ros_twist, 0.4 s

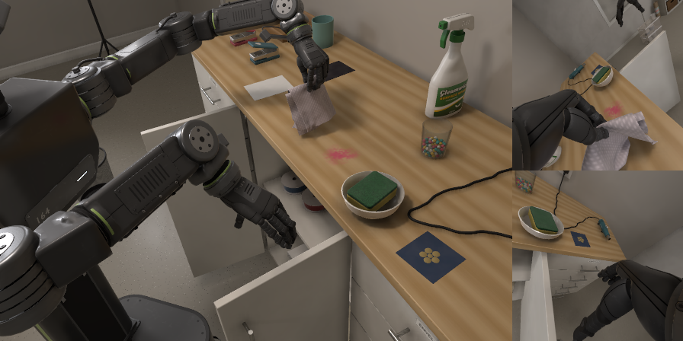R 548 26 1015, 0 0 -100, 100 0 0, 81, tips 13 -10 103, 18 89 104, 3 90 105, -11 90 102, -24 88 86. L 506 496 1025, 4 -3 -100, -76 65 -5, 0, tips 12 -28 105, 19 -40 105, 4 -42 105, -10 -38 102, -24 -40 92. Camera 773 -417 1562, -35 69 -64, 93 35 -13

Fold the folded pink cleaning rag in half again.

right_twist: {linear: {x: 0.000, y: 0.000, z: 0.000}, angular: {x: 0.00, y: 0.00, z: 0.00}}
right_gripper: {position: 0.081}
right_thumb: {thumb_x: 0.000, thumb_y: 0.000, thumb_z: 0.000}
right_index: {index_x: 0.000, index_y: 0.000, index_z: 0.000}
right_middle: {middle_x: 0.000, middle_y: 0.000, middle_z: 0.000}
right_ring: {ring_x: 0.000, ring_y: 0.000, ring_z: 0.000}
right_little: {little_x: 0.000, little_y: 0.000, little_z: 0.000}
left_twist: {linear: {x: 0.000, y: 0.000, z: 0.000}, angular: {x: 0.00, y: 0.00, z: 0.00}}
left_gripper: {position: 0.000}
left_thumb: {thumb_x: 0.000, thumb_y: 0.000, thumb_z: 0.000}
left_index: {index_x: 0.000, index_y: 0.000, index_z: 0.000}
left_middle: {middle_x: 0.000, middle_y: 0.000, middle_z: 0.000}
left_ring: {ring_x: 0.000, ring_y: 0.000, ring_z: 0.000}
left_little: {little_x: 0.000, little_y: 0.000, little_z: 0.000}
